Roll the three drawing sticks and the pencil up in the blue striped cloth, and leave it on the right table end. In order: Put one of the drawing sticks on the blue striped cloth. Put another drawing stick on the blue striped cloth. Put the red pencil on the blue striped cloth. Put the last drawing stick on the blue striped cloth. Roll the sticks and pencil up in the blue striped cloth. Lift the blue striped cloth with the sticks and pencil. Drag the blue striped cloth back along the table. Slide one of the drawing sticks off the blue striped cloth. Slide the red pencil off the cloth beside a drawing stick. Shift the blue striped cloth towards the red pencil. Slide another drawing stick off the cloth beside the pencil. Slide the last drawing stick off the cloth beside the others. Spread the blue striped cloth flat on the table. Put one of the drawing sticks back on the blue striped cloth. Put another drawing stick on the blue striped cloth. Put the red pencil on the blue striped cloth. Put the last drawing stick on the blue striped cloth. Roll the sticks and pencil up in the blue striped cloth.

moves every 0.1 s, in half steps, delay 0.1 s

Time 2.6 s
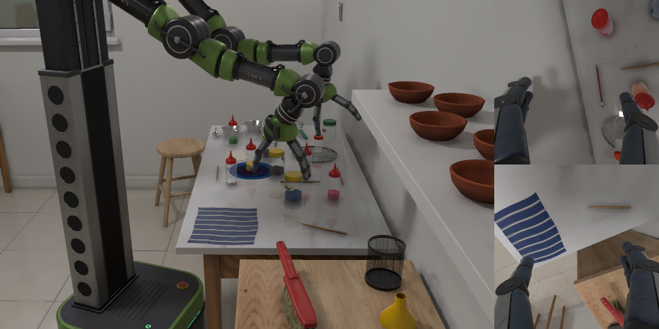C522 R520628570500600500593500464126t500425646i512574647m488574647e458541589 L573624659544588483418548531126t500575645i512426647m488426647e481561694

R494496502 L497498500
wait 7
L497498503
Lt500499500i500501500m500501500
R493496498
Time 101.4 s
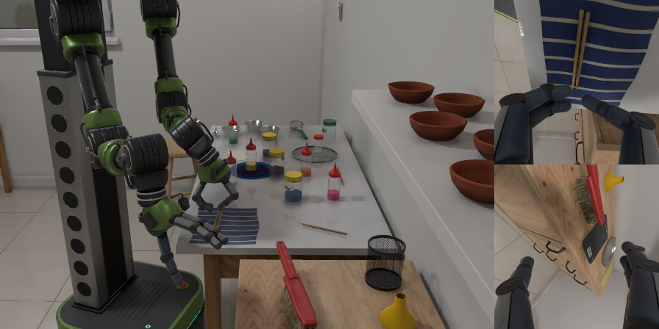C522 R472633471563566459562425475126t500425646i512574647m488574647e409607563 L475659576500600491600500497012t500515629i512485631m488486631e435610666

R500482503
hold
hold
hold
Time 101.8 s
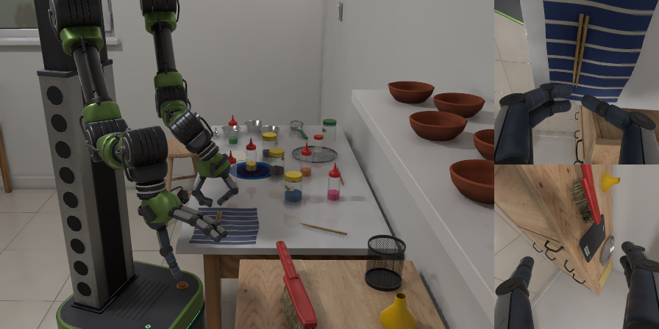C522 R472631471563566459562425475126t500425646i512574647m488574647e409602564 L475657576500600491600500497012t500515629i512485631m488486631e435605666

hold
L502496506
L508494509
L513492515
L516490520501498502500t500501501m500499500
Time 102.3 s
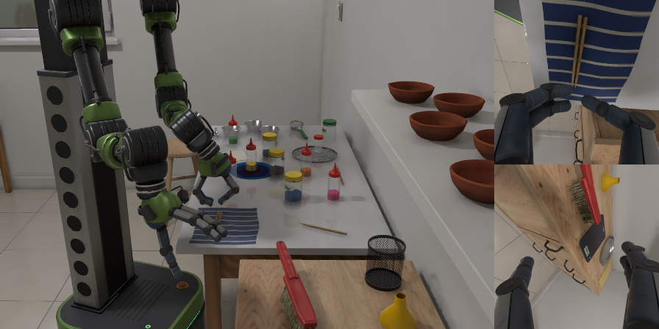C522 R472631471563566459562425475126t500425646i512574647m488574647e409602564 L476656577500600491600500497012t500515629i512485631m488486631e435605666

L523488525503498500500
L527486530t500501500
L532484536503498500500
L536482541503498500500t500501500i500499500
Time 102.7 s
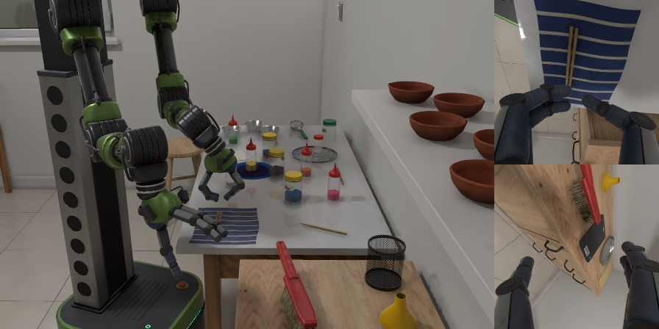C522 R472631471563566459562425475126t500425646i512574647m488574647e409602564 L480654581500600492600500497013t500516630i512485631m488485631e436606668

L542478545t500501500
L549476550504498499500m500499500
L554476554504498499500
L560474557506498501500t500501500i500499500m500499500
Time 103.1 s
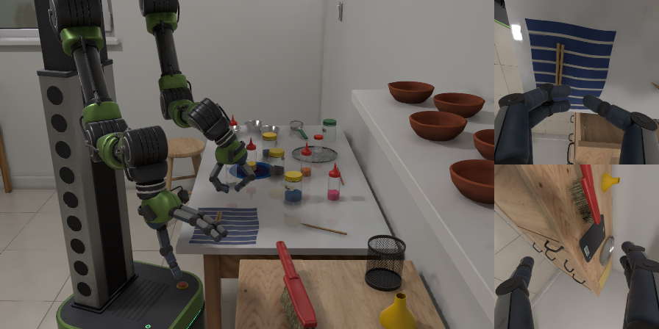C522 R472631471563566459562425475126t500425646i512574647m488574647e409602564 L488651589500600494600500499015t500517630i512484631m488485631e439608672

L565472563506498501500
L570472570506496501500t500501500m500499500
L572472575506496498500
L575474576
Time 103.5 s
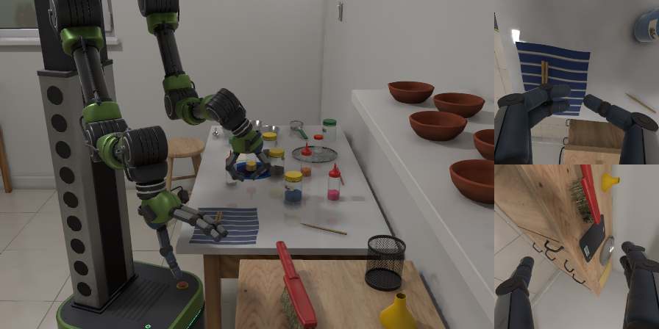C522 R472631471563566459562425475126t500425646i512574647m488574647e409602563 L499646600499600497600501500017t500518630i512484631m488484631e442609676

L576478577504498499500
L579484578
L579488578
L576490577
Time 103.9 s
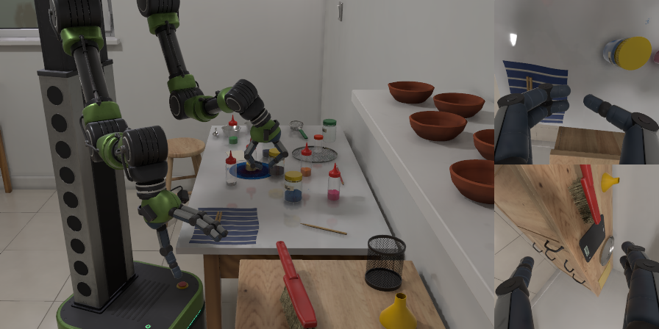C522 R472631471563566459562425475126t500425646i512574647m488574647e409602563 L513643613500600499600500501017t500518630i512484631m488483631e447610680

L576490577
L576492577
L577492579
L577494579
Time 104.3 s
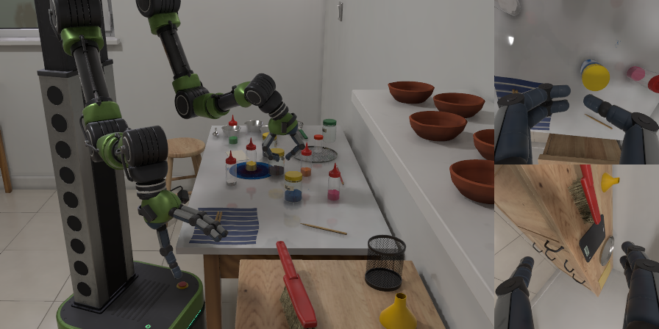C522 R472631471563566459562425475126t500425646i512574647m488574647e409602563 L527642626499600500600501501017t500518630i512484631m488483631e451611685

L579492580
L579492580
L579490580
L577490579
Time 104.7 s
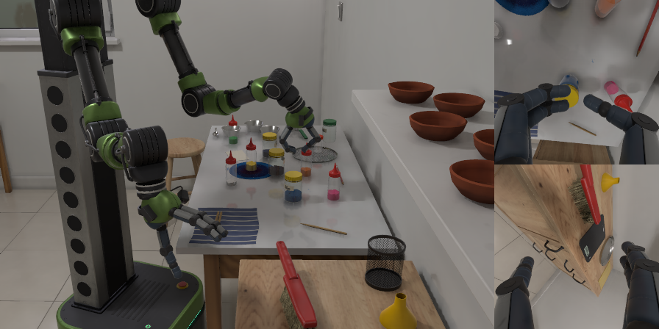C522 R472631471563566459562425475126t500425646i512574647m488574647e409602563 L541640640500600500600500501017t500518630i512484631m488483631e457610689

L579492578
L580496579
L583502577499502498500
L585506575
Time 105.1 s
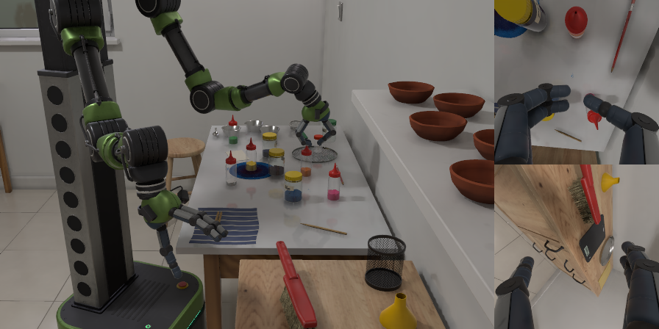C522 R472631471563566459562425475126t500425646i512574647m488574647e409602563 L555640653499600500600501501017t500518630i512484631m488483631e464608693

L582510572499504498500
L579512572
L576518567502504499500
L569524562
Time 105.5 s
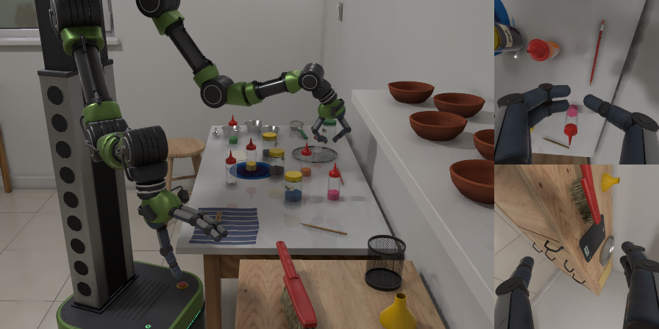C522 R472631471563566459562425475126t500425646i512574647m488574647e409602563 L570642665499600499600501499017t500518630i512484631m488483631e472604696

L553538549
L536550535499502498500
L518564522
L507570512
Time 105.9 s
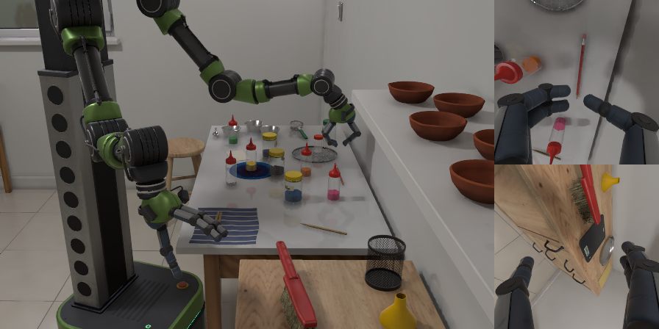C522 R472631471563566459562425475126t500425646i512574647m488574647e409602563 L579649673499600500600501498017t500518630i512484631m488483631e479600699

L501570507
L499564506
L499554506
L499548506
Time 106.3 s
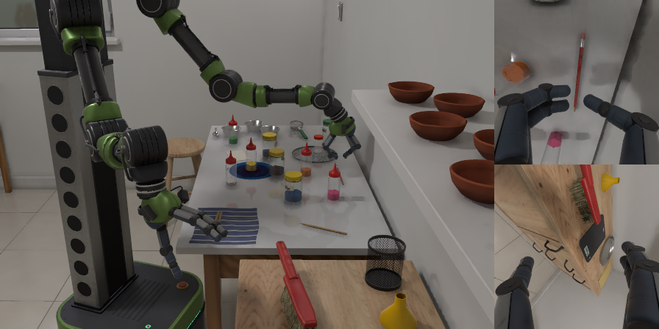C522 R472630471563566459562425475126t500425646i512574647m488574647e409602563 L580661674499600499600501498017t500518630i512484631m488483631e479600700

L499538506
L501530507
L501522504
L500518503
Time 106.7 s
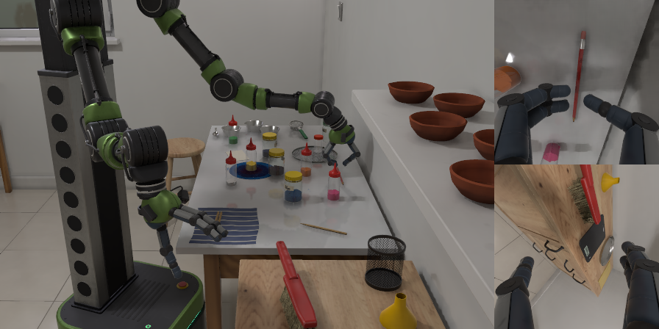C522 R472631471563566459562425475126t500425646i512574647m488574647e409602563 L580668675500600500600500498017t500518630i512484631m488483631e480599700

hold
hold
hold
L498500501i500501499m500501499
L498504501t500497499i500503499m500502499
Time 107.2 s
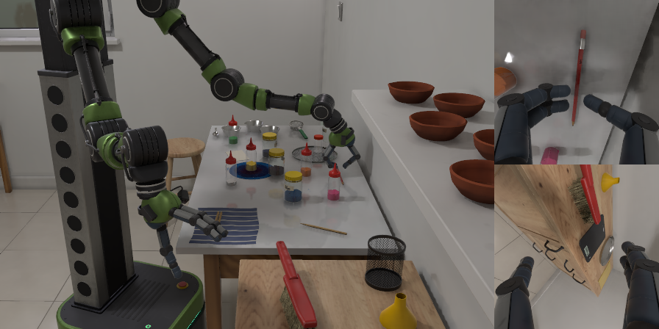C522 R472630471563566459562425475126t500425646i512574647m488574647e409602563 L580670675500600499600500498017t500518630i512484631m488483631e480599700

L498508501t500499500i500501500m500501500
L500512503t500498499i500502500m500502500
L500512503t500499500i500499500m500501500
L498512501
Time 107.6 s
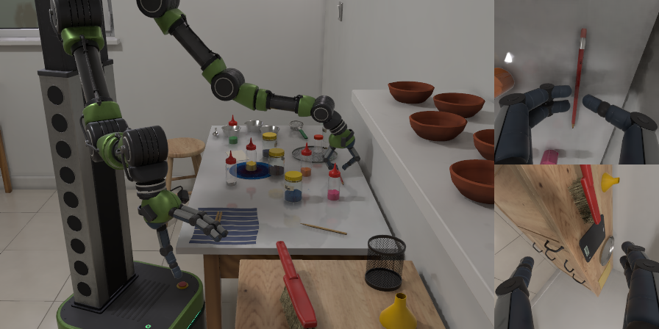C522 R472631471563566459562425475126t500425646i512574647m488574647e409602563 L580672675500600499600500498014t500516629i512485631m488485630e481598700

L497510503
L497510503
L497512503t500501500
L498512501i500501500
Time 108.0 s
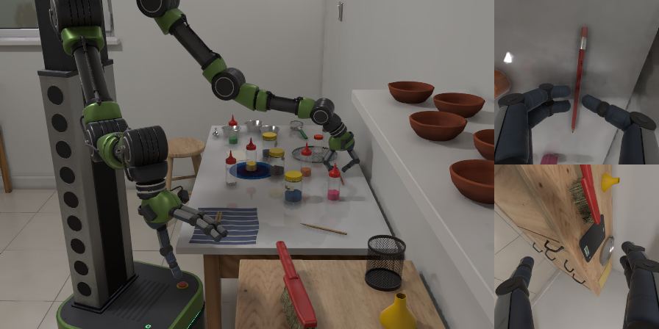C522 R472630471563566459562425475126t500425646i512574647m488574647e409602563 L580674675500600499600500498013t500515629i512484631m488485630e481598700

L498512501
L500510503
L500510503
L500508503
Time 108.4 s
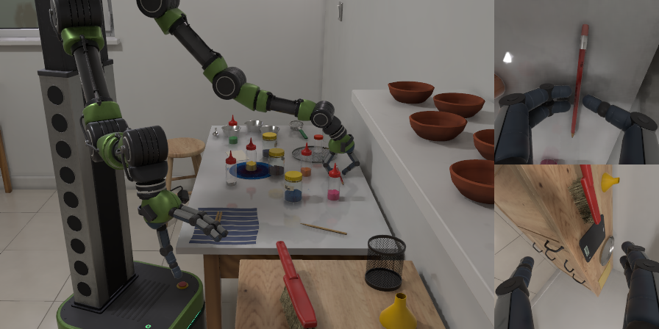C522 R472631471563566459562425475126t500425646i512574647m488574647e409602563 L580676675500600499600500498014t500516629i512485630m488485630e482597699

L497508503
L498506501
L496508501t500500501
L497498503
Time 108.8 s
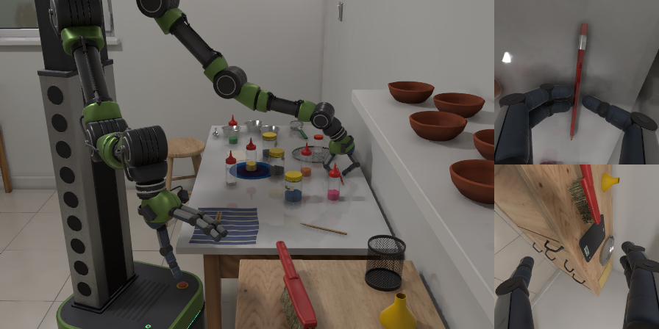C522 R472630471563566459562425475126t500425646i512574647m488574647e409602563 L580677675500600499600500498013t500516628i512485630m488485630e483597699

hold
hold
hold
Lt500501501
hold
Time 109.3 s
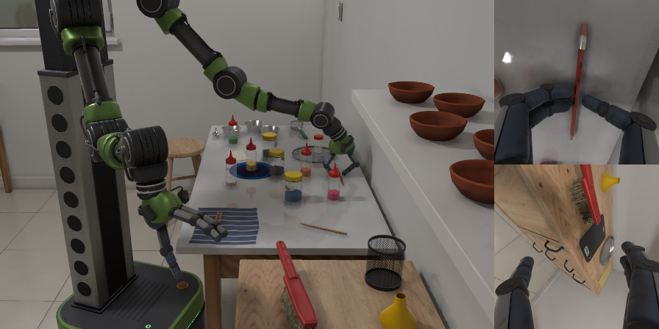C522 R472630471563566459562425475126t500425646i512574647m488574647e409602563 L580677675500600499600500498013t500516629i512485630m488485630e483597699

Lt500495500i500505500m500505500
hold
Lt500495500i500505500m500505500
Lt500495500i500505500m500505500
Lt500496500i500505500m500505500
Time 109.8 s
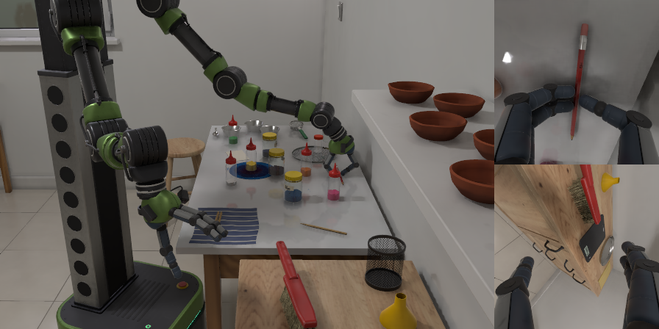C522 R472631471563566459562425475126t500425646i512574647m488574647e409602563 L580677675500600499600500498004t500511629i512490631m488490630e483597699

Lt500501500i500501500m500501500
Lt500499499i500501499m500501499
L498502501
hold
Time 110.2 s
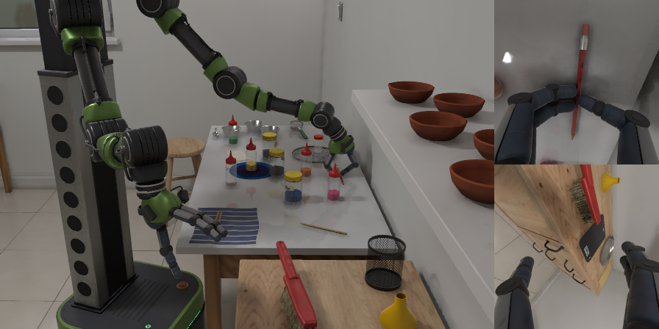C522 R472630471563566459562425475126t500425646i512574647m488574647e409602563 L580677675500600499600500498002t500511629i512492631m488491631e483597699

hold
hold
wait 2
L497502503
hold
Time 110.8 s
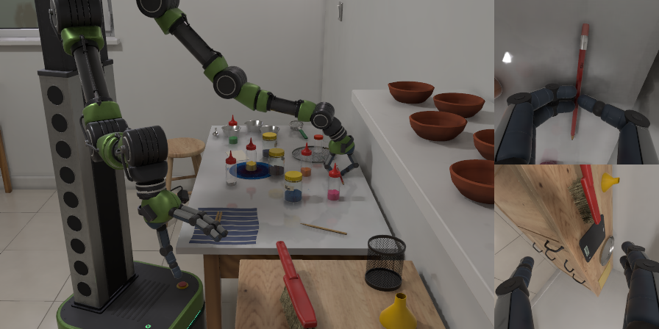C522 R472630471563566459562425475126t500425646i512574647m488574647e409602563 L580677675500600500600500498001t500510629i512491631m488491631e483597699

hold
L497502500500498500500
L497502497500496500500
L495502491500494500500
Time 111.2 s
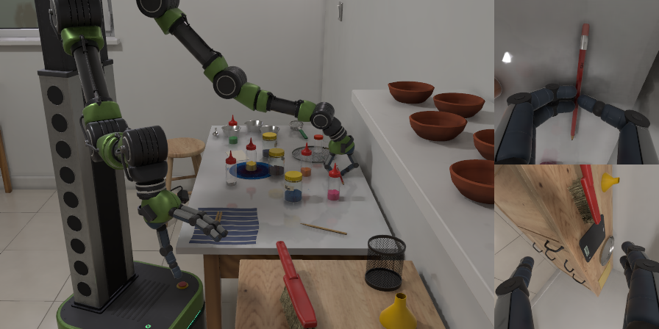C522 R472630471563566459562425475126t500425646i512574647m488574647e409602563 L580677675500600500600500498001t500510629i512491631m488491630e483597699

L493502488499490498500
L492502484499486498500
L491502479500482497500
L491502476500480497500
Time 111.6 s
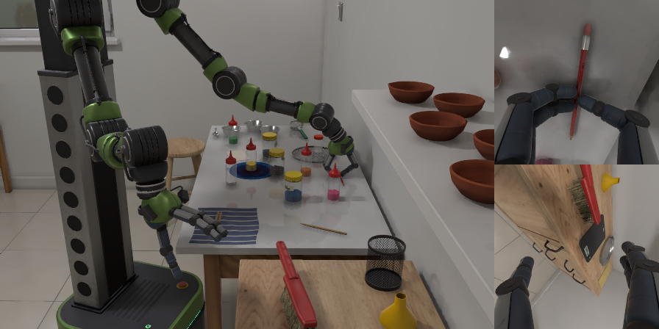C522 R472630471563566459562425475126t500425646i512574647m488574647e409602563 L580677673501600499600499505001t500510629i512491630m488491631e482597698

L491502474500478497500
L490502472499478498500
L489500470499478498500
L487502472499478498500
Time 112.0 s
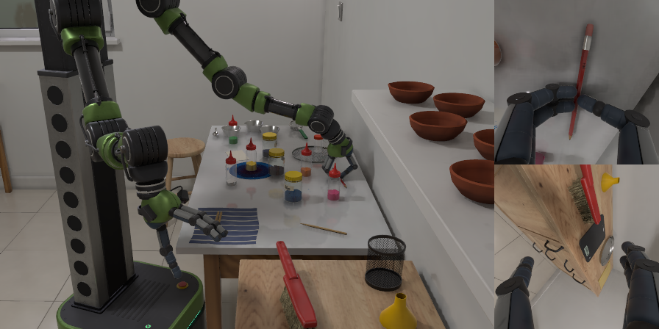C522 R472630471563566459562425475126t500425646i512574647m488574647e409602563 L579677668503600499598498517001t500510629i512492630m488491630e482596695

L487502472497478497500
L487502475497476497500
L486502473497476497500
L484502474499476498500
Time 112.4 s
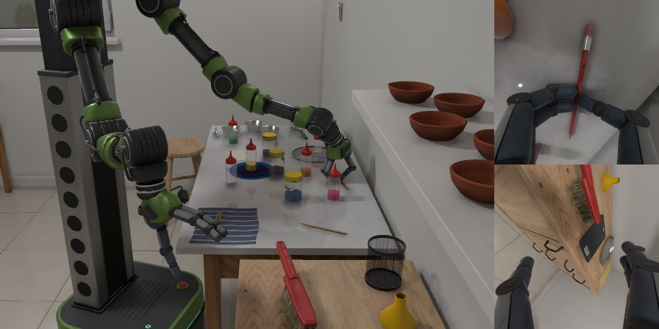C522 R472630471563566459562425475126t500425646i512574647m488574647e409602563 L577677663504600499595496531001t500510629i512492630m488491630e482595691

L484502474497476500500
L484500474497476500500
L484502477497476500500
L484502477499478498500
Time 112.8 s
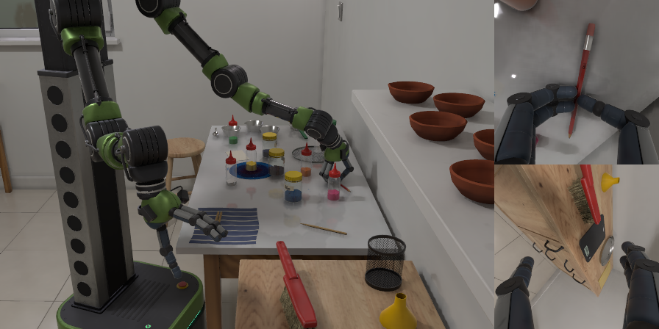C522 R472631471563566459562425475126t500425646i512574647m488574647e409602563 L575677658505600498590496544001t500510629i512492630m488491631e482593688

L481502477499478498500
L479500478497476500500
L478500479498476501500
L476502481498476501500
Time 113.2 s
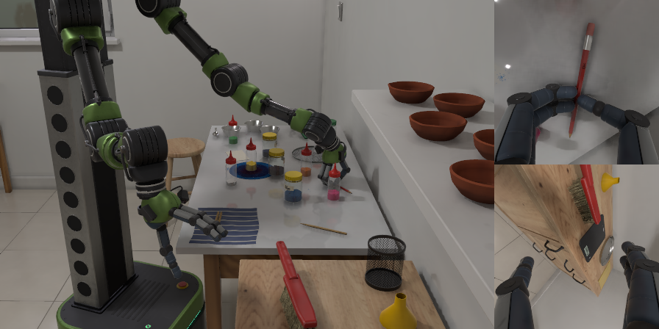C522 R472630471563566459562425475126t500425646i512574647m488574647e409602563 L572677654506600498583496556001t500510629i512492630m488491631e483591684

L475502485498476501500
L473502486498476501500
L470502488498476501500
L468502490498478501500
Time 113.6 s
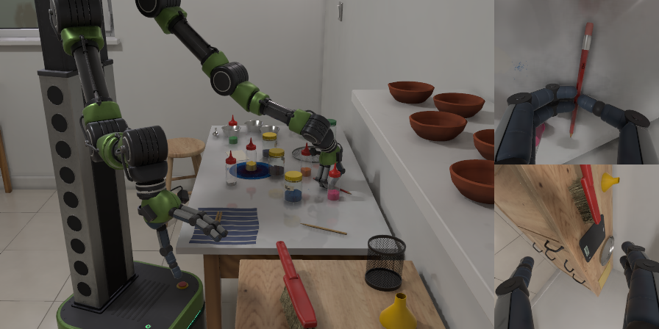C522 R472630471563566459562425475126t500425646i512574647m488574647e409602563 L569677651506600498574497567001t500510629i512492630m488491630e483589681

L465502492498478501500
L465502495500476503500
L465502495498476504500
L465502498499476506500
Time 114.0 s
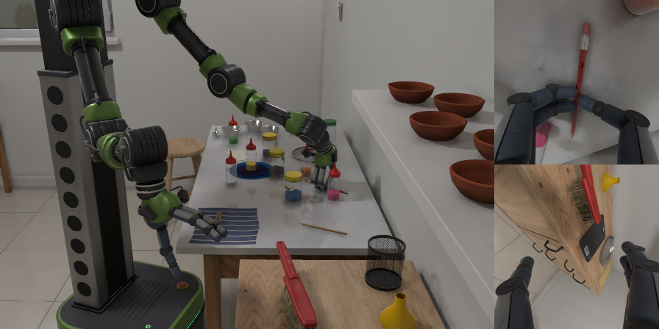C522 R472630471563566459562425475126t500425646i512574647m488574647e409602563 L563677649506600498564498577001t500510629i512492630m488491630e480591680

L462502500501478504500
L458502503501478504500
L457502504501478504500t500499501m500502499
L455502505501476504500
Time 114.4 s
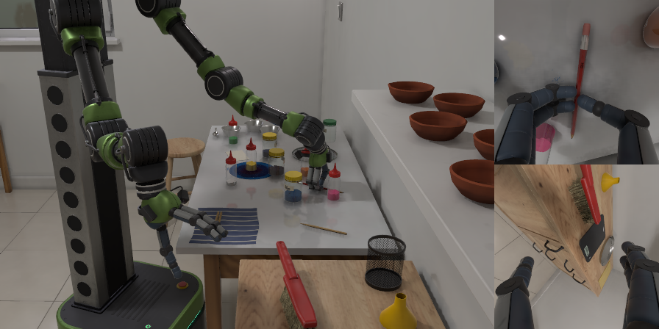C522 R472631471563566459562425475126t500425646i512574647m488574647e409602563 L557677649504600499553499585001t500509628i512492630m488491630e478593680

L452502508501476504500
L450502512501476504500
L447504515501476504500
L444504517501478504500
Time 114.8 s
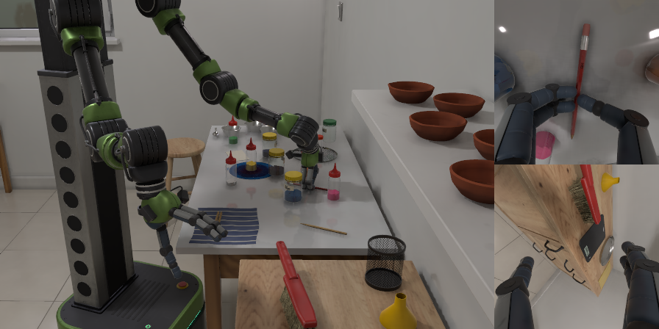C522 R472631471563566459562425475126t500425646i512574647m488574647e409602563 L550677650502600500541499591001t500509629i512492630m488491630e474597681

L440504518500478503500
L438502519501482502500
L438502522501486502500
L438504519500494500500
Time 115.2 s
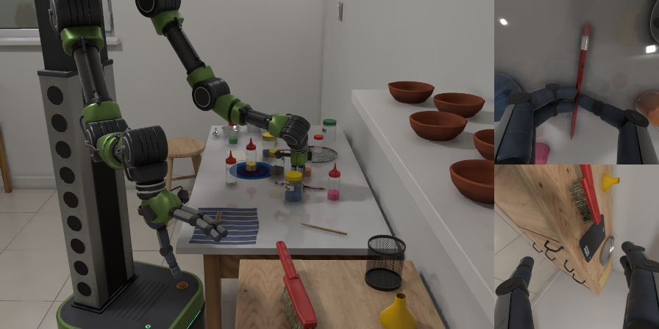C522 R472631471563566459562425475126t500425646i512574647m488574647e409602563 L540677652501600500529499596001t500510629i512492630m488491630e467603685

L439504514498502501500
L437502505498510501500
L439502495501512502500
L440502487501512502500
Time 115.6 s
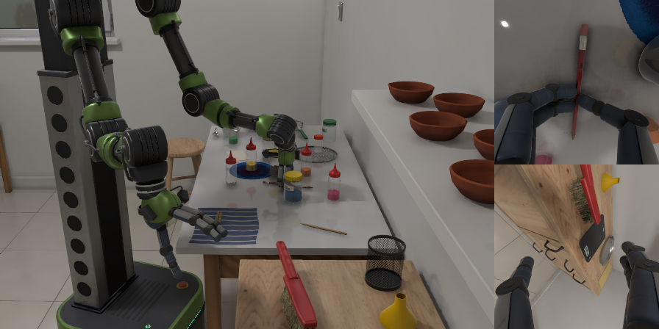C522 R472630471563566459562425475126t500425646i512574647m488574647e409602563 L530677654501600500531500595001t500510630i512491630m488492630e457610690

L442504480
L444502476
L444502473500498500500
L444502473500496500500
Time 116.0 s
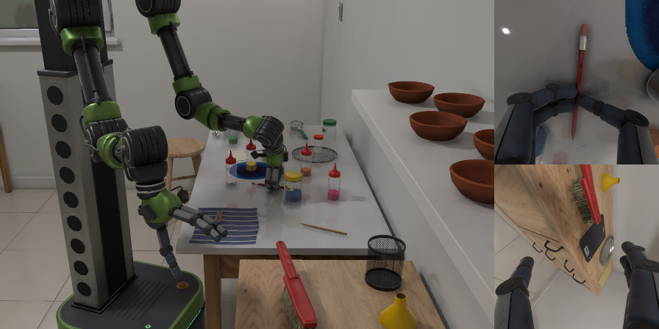C522 R472631471563566459562425475126t500425646i512574647m488574647e409602563 L520677650500600501535499594001t500510630i512491630m488492630e451613691

L446502472500494500500
L452502472498494501500
L458502477498494501500
L465502482498494501500
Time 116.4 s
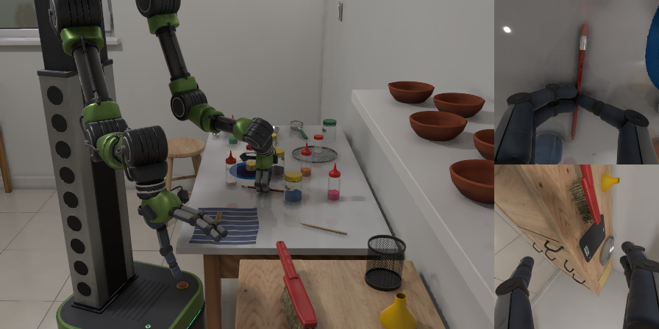C522 R472630471563566459562425475126t500425646i512574647m488574647e409602563 L512677645501600500532499595001t500510630i512491630m488492630e447614691

L471502487
L480502491
hold
hold
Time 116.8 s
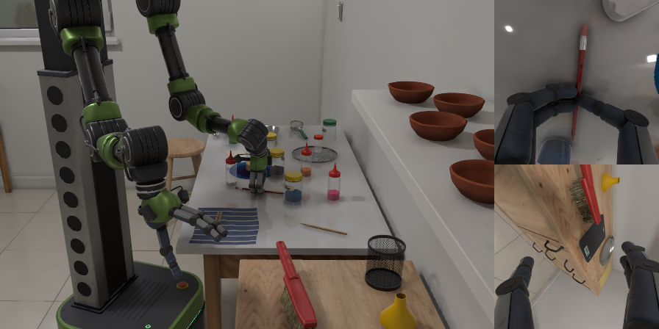C522 R472630471563566459562425475126t500425646i512574647m488574647e409602563 L508677643501600500529500596001t500510630i512491630m488492630e445615690

Lt500498499m500501500
hold
hold
L496502501
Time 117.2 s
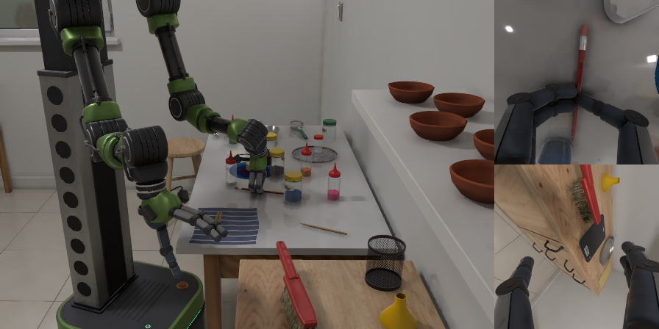C522 R472631471563566459562425475126t500425646i512574647m488574647e409602563 L507677642500600500529500596001t500509629i512491630m488492630e445615690

L493502498500502500500
L489502496500506500500
L485502494500510500500
L481502490500512500500
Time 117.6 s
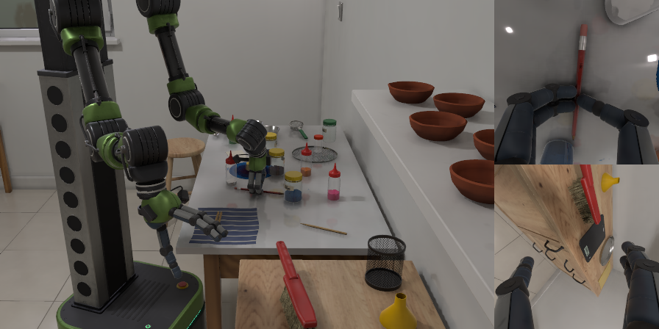C522 R472630471563566459562425475126t500425646i512574647m488574647e409602563 L507677642500600500531500595001t500509629i512491630m488492630e445615690

L476502486500514500500
L473502483500518500500
L469502481500520500500
L468502483500522500500
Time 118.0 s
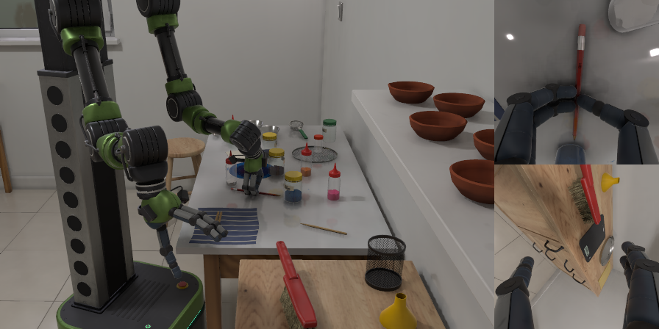C522 R472630471563566459562425475126t500425646i512574647m488574647e409602563 L503677639500600501540499592001t500509629i512491630m488492630e443615691

L467502485498524501500
L469502487498524501500
L468502490500524500500
L470502491500522500500
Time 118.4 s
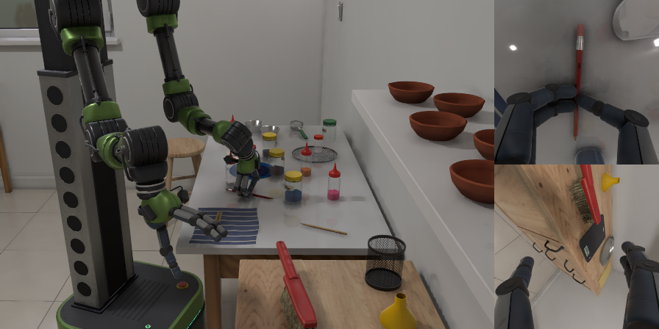C522 R472630471563566459562425475126t500425646i512574647m488574647e409602563 L498677636500600500552500586001t500509629i512491631m488492630e439616692

L471502493500522500500
L469502494500522500500
L471502496500524500500
L469502500500524500500
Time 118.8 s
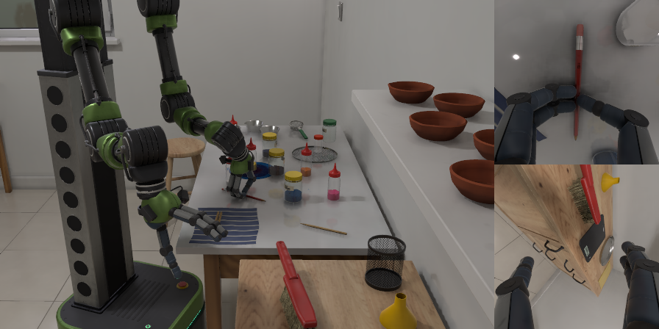C522 R472631471563566459562425475126t500425646i512574647m488574647e409602563 L493677635500600501563499578001t500509629i512491631m488492630e436617694

L470502501498524501500
L470502504498524501500
L470502504498524501500
L469502507500524500500
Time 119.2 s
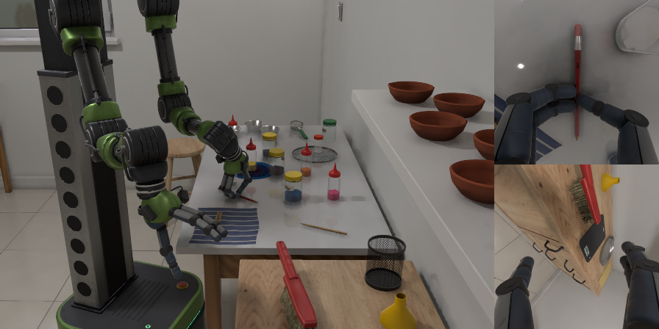C522 R472630471563566459562425475126t500425646i512574647m488574647e409602563 L488677635500600500573500568001t500509629i512491631m488492630e433619697

L471502508500522500500
L472502510500522500500
L472502510500524500500
L472502510500524500500
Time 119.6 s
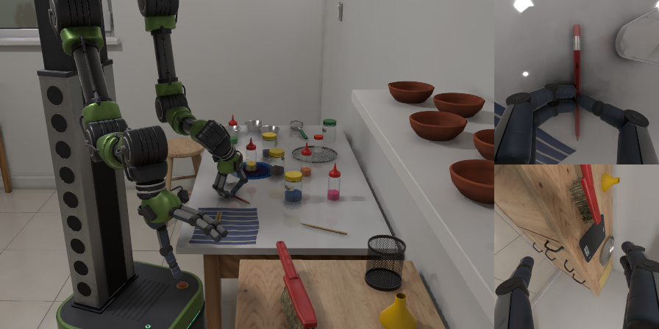C522 R472631471563566459562425475126t500425646i512574647m488574647e409602563 L483677635500600500582500558001t500509629i512490631m488492630e430620701

L473502512500524500500
L473502512500522500500
L476502512500522500500
L476502512500524500500
